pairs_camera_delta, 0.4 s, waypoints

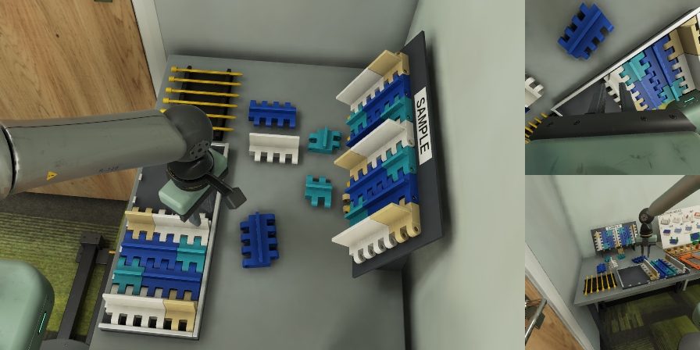R -105 63 886, 0 54 84, -58 69 -44, 22. Base. Camera 1695, 0 -54 -84

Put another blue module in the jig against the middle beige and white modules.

position x=+38 y=+0 z=-10 rotation rx=-0.1 ry=+15.8 rz=+25.0 | base forward=+0 left=+0 turn_left=+0.0
